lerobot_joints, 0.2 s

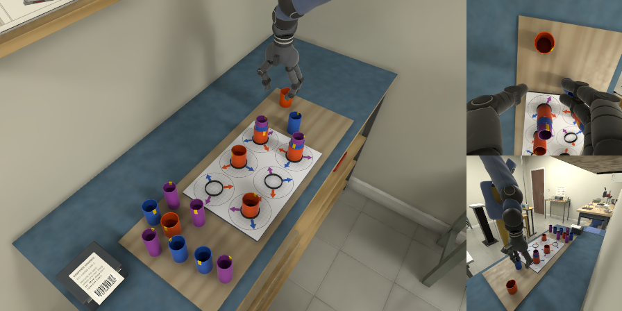R joints -6 128 -61 88 -23 40 -47, 300 -1026 144, -2 2 -100, -77 64 3, 62, tips 0 -43 177, 15 42 178, -15 41 178. Torso joints 706. Camera 583 -109 887, -9 -65 -76, -99 13 0
{"j1.pos": -6.0, "j2.pos": 128.2, "j3.pos": -60.8, "j4.pos": 88.3, "j5.pos": -23.1, "j6.pos": 40.5, "j7.pos": -46.9, "grip.pos": 40, "thumb_x.pos": 0.0, "thumb_y.pos": -42.6, "thumb_z.pos": 176.6, "index_x.pos": 15.2, "index_y.pos": 41.7, "index_z.pos": 178.0, "middle_x.pos": -15.2, "middle_y.pos": 41.2, "middle_z.pos": 177.8, "t1.pos": 705.6}

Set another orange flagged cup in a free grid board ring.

{"j1.pos": -4.6, "j2.pos": 125.5, "j3.pos": -64.0, "j4.pos": 83.7, "j5.pos": -22.7, "j6.pos": 41.2, "j7.pos": -46.1, "grip.pos": 41, "thumb_x.pos": 0.0, "thumb_y.pos": -42.6, "thumb_z.pos": 176.5, "index_x.pos": 15.2, "index_y.pos": 41.5, "index_z.pos": 177.6, "middle_x.pos": -15.2, "middle_y.pos": 40.9, "middle_z.pos": 177.8, "t1.pos": 705.6}
